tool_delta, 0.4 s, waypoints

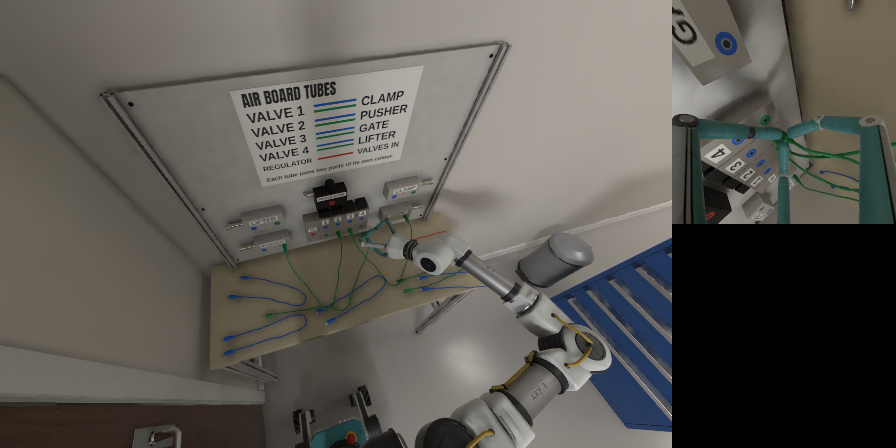R 90 757 507, -65 48 59, -41 43 -80, 9, tips 0 -10 166, 11 5 166, -10 5 166. Base. Head -16 53. Camera 868, 0 80 59, 100 0 0

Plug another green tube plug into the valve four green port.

R500491511499515513491t500500500i488499494m512499494 B500500500 E500500
